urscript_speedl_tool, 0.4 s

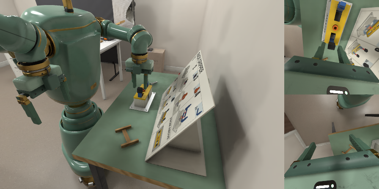R -279 281 361, 0 100 0, 29 0 96, 110. L -12 332 585, 0 100 0, 95 0 -30, 40. Base. Camera 1254, 0 55 84, 100 1 0

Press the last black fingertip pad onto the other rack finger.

speedl(in_tool([0.000, 0.000, 0.000, 0.00, 0.00, 0.00]), a=5) # right
rq_move(0) # right
speedl(in_tool([0.099, 0.002, -0.038, 0.00, 0.00, 0.00]), a=5) # left
rq_move(161) # left
set_base([0.000, 0.000, 0.000])
